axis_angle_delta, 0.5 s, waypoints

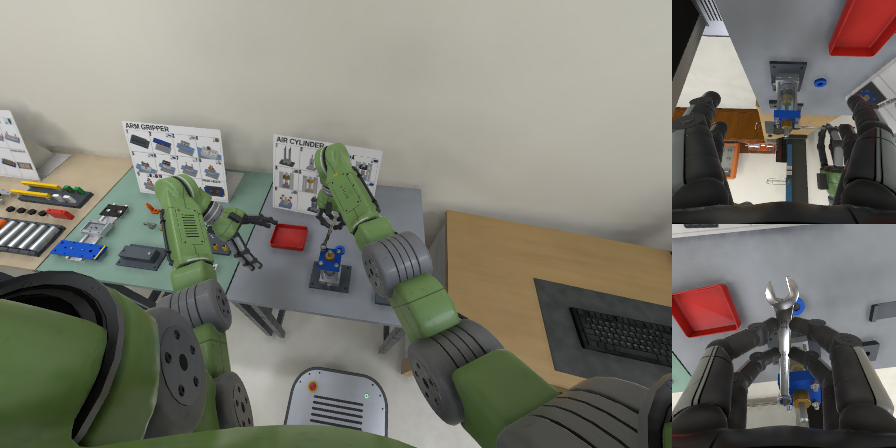R 582 90 169, -1 0 -100, -15 -99 0, 8, tips 19 -11 145, 18 13 146, -18 11 146, -18 -11 146. L 449 281 201, 0 -65 -76, 100 0 0, 126, tips 18 74 147, 18 -74 147, -18 -74 147, -18 74 147. Base. Camera 107 13 823, 58 8 -81, 14 -99 0

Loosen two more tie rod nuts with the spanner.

right position: -1.0 -2.1 1.2; rotation: 0.00 0.00 -1.00 11.3; gripper: 0.0; thumb: 0.0 3.3 -2.2; index: 0.0 -4.7 -3.6; middle: 0.0 -4.5 -3.6; ring: 0.0 4.5 -3.5
left position: 0.0 0.0 0.0
base: 0.0 0.0 0.0
